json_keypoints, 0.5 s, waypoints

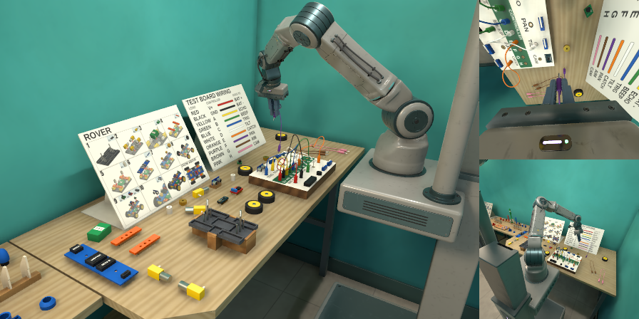R 560 -157 218, -1 -29 -96, 100 -1 -1, 10. Base. Camera -73 1168 609, 47 -80 -38, -85 -52 2
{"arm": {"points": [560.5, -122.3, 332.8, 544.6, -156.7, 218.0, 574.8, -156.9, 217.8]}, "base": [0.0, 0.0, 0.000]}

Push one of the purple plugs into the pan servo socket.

{"arm": {"points": [490.7, 6.3, 221.9, 480.2, -73.6, 132.4, 500.5, -73.7, 132.3]}}
